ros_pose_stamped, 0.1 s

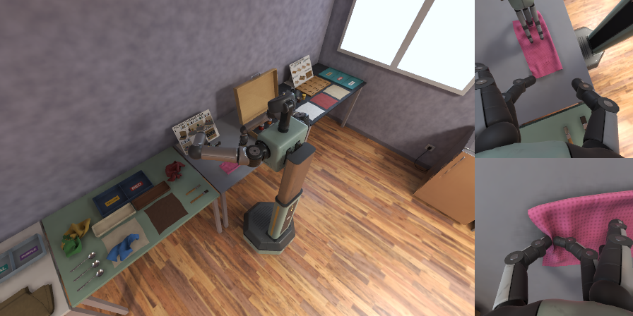R 492 -70 18, 0 7 -100, -1 100 7, 0, tips 0 -11 143, 23 89 140, 0 6 142, -23 86 142. L 489 200 233, -21 -46 -86, -91 40 0, 59, tips 0 39 145, 23 -101 131, 0 -38 147, -23 -101 131. Base. Camera -516 891 1618, 49 -43 -76, -67 -74 -1
right_pose: {position: {x: 0.4915, y: -0.0695, z: 0.0180}, orientation: {x: 0.004, y: -0.999, z: -0.036, w: 0.002}}
right_gripper: {position: 0.0000}
right_thumb: {thumb_x: 0.0000, thumb_y: -0.0110, thumb_z: 0.1429}
right_index: {index_x: 0.0230, index_y: 0.0888, index_z: 0.1400}
right_middle: {middle_x: 0.0000, middle_y: 0.0061, middle_z: 0.1422}
right_ring: {ring_x: -0.0230, ring_y: 0.0856, ring_z: 0.1416}
left_pose: {position: {x: 0.4895, y: 0.1996, z: 0.2330}, orientation: {x: 0.528, y: -0.809, z: 0.141, w: 0.219}}
left_gripper: {position: 0.0593}
left_thumb: {thumb_x: 0.0000, thumb_y: 0.0394, thumb_z: 0.1449}
left_index: {index_x: 0.0230, index_y: -0.1006, index_z: 0.1310}
left_middle: {middle_x: 0.0000, middle_y: -0.0376, middle_z: 0.1467}
left_ring: {ring_x: -0.0230, ring_y: -0.1008, ring_z: 0.1308}
base: {forward: 0.0000, left: 0.0000, turn_left: 0.000}

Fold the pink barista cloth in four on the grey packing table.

right_pose: {position: {x: 0.4913, y: -0.0679, z: 0.0180}, orientation: {x: 0.004, y: -0.999, z: -0.036, w: 0.002}}
right_thumb: {thumb_x: 0.0000, thumb_y: 0.0054, thumb_z: 0.1351}
right_index: {index_x: 0.0230, index_y: 0.0860, index_z: 0.1417}
right_middle: {middle_x: 0.0000, middle_y: -0.0135, middle_z: 0.1319}
right_ring: {ring_x: -0.0230, ring_y: 0.0818, ring_z: 0.1436}
left_pose: {position: {x: 0.4895, y: 0.1994, z: 0.2329}, orientation: {x: 0.528, y: -0.809, z: 0.141, w: 0.219}}
left_gripper: {position: 0.0594}
left_thumb: {thumb_x: 0.0000, thumb_y: 0.0391, thumb_z: 0.1449}
left_index: {index_x: 0.0230, index_y: -0.1035, index_z: 0.1281}
left_middle: {middle_x: 0.0000, middle_y: -0.0377, middle_z: 0.1468}
left_ring: {ring_x: -0.0230, ring_y: -0.1027, ring_z: 0.1290}
